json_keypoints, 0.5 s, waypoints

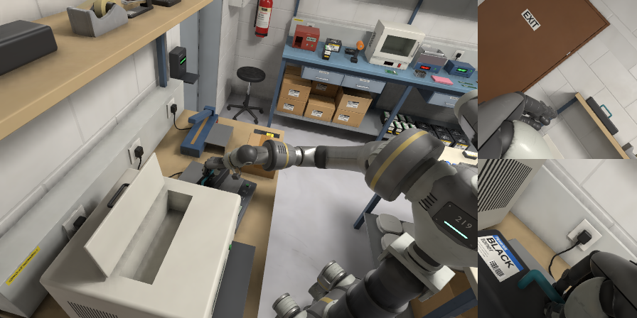R 356 -647 1017, 16 -16 -97, 69 -69 22, 0, tips 14 37 103, 18 46 105, 3 39 102, -11 39 101, -23 42 91. L 430 56 1512, -3 -100 8, -100 3 5, 81, tips 13 10 103, 18 -89 104, 3 -89 105, -11 -90 102, -24 -88 86. Camera 730 -8 1781, -47 -59 -66, -83 54 12
{"right": {"points": [337.3, -628.4, 1134.3, 349.4, -640.5, 1015.1, 363.2, -654.4, 1019.5], "thumb": [13.8, 36.6, 103.5], "index": [18.3, 46.0, 105.0], "middle": [3.3, 39.4, 102.5], "ring": [-10.7, 38.6, 101.2], "little": [-23.3, 41.5, 91.2]}, "left": {"points": [433.1, 175.5, 1502.5, 379.7, 57.4, 1514.1, 480.1, 54.4, 1509.4], "thumb": [12.6, 10.3, 103.3], "index": [17.8, -89.0, 104.3], "middle": [3.3, -89.5, 105.3], "ring": [-10.6, -90.1, 102.1], "little": [-23.6, -87.9, 85.7]}}

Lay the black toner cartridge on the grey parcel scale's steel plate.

{"right": {"points": [336.7, -627.0, 1139.0, 347.4, -637.7, 1019.4, 364.0, -654.5, 1024.8], "thumb": [13.2, 29.6, 103.7], "index": [18.1, 52.3, 105.0], "middle": [3.4, 48.3, 102.8], "ring": [-10.7, 46.1, 101.3], "little": [-23.4, 48.7, 91.3]}, "left": {"points": [432.6, 176.2, 1502.6, 379.2, 58.1, 1514.2, 479.7, 55.1, 1509.6]}}
